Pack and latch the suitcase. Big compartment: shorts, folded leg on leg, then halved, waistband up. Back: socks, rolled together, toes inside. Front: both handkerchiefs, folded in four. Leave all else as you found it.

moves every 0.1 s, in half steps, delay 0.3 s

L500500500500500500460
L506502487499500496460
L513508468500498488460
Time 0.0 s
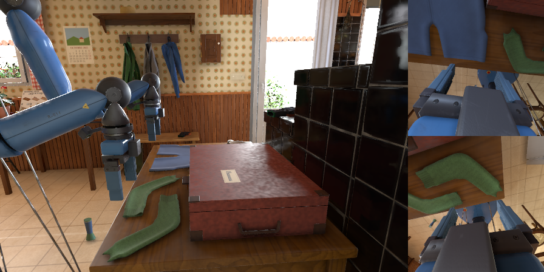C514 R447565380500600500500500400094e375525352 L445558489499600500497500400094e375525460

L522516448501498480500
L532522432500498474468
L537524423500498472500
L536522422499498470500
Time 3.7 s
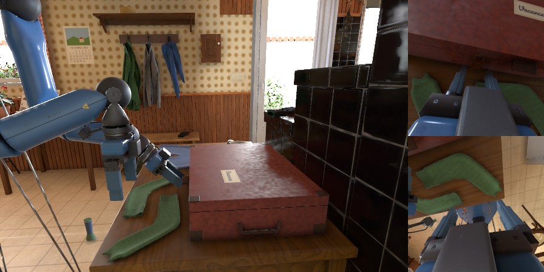C514 R447565380500600500500500400094e375525352 L478582429570571504505500400045e361527449

L506508499
L506508499
L506508499
L506508499
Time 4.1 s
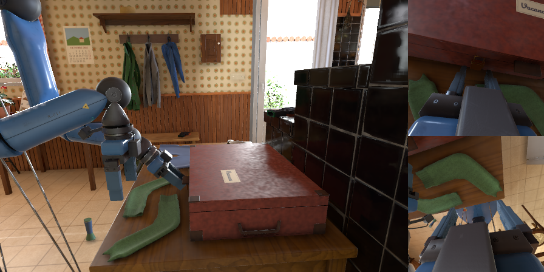C514 R447565380500600500500500400094e375525352 L479585429570571504505501400045e363527449

L506508499
L506508501
L506508499
L506510499
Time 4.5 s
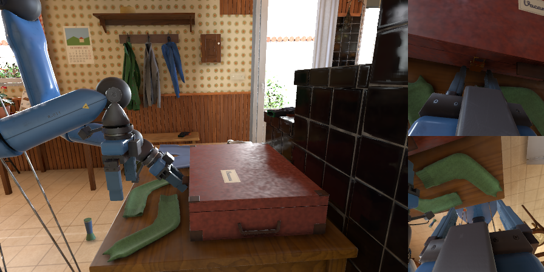C514 R447565380500600500500500400094e375525352 L481586428570571504505501400045e365527448

L504506499
hold
hold
L500500500500500500460
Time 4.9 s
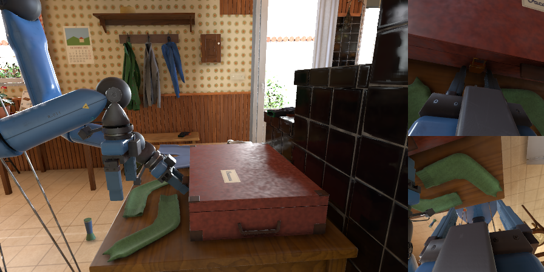C514 R447565380500600500500500400094e375525352 L482589428570571504505501400045e367527448

L500500500500500500460
L500500500500500500460
L500498500500500500465
hold
hold
